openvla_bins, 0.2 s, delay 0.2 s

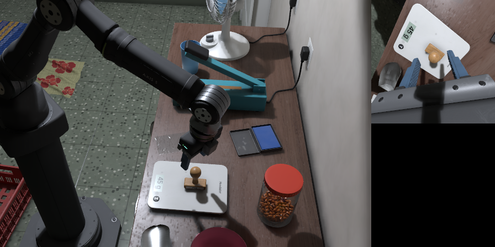R 23 93 1065, -15 61 78, 70 -49 51, 60. Camera 1759, 0 -72 -70

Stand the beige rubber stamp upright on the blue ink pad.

129 143 142 128 128 128 139
